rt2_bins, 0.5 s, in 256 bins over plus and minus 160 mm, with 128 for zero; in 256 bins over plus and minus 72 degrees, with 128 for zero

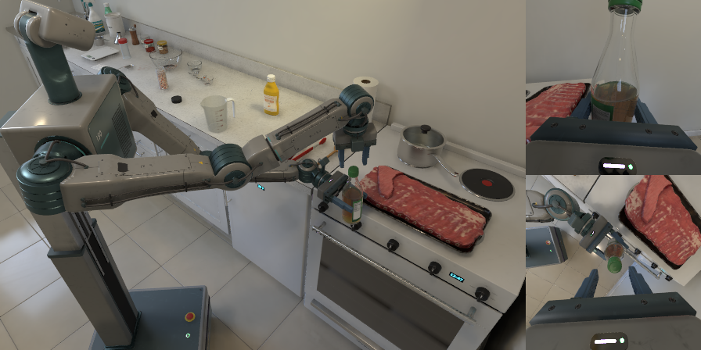R 822 -35 1206, 12 8 -99, 99 -3 12, 55. L 856 -32 1038, 66 -74 -7, -75 -65 -15, 65. Camera 529 -861 1854, 2 77 -64, 100 -5 -3

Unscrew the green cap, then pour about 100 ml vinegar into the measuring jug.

0 130 130 107 134 137 57 127 128 128 128 128 128 128 127
